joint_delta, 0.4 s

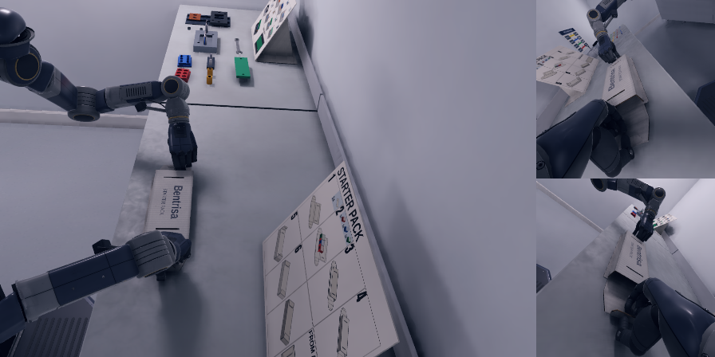R joints 57 68 -92 88 103 -61 -59, 466 -148 848, 2 9 -100, 16 98 9, 5, tips 17 31 108, 18 59 107, 7 44 70, -10 41 62, -21 40 56. L joints 61 46 -64 87 82 -89 -65, 459 215 848, 2 -10 -99, -20 97 -10, 0, tips 17 -36 104, 19 -58 107, 6 -43 74, -10 -40 66, -22 -39 60. Torso joints 543. Base. Camera 571 -805 1634, 12 78 -61, 99 -7 10

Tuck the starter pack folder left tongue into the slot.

R514474504492529508458497t501503498i500501500m500499504r500499504l500499503 L511490498489531511473504t500501502i499495501m501500500r500500499l500500500 T499 B500500500
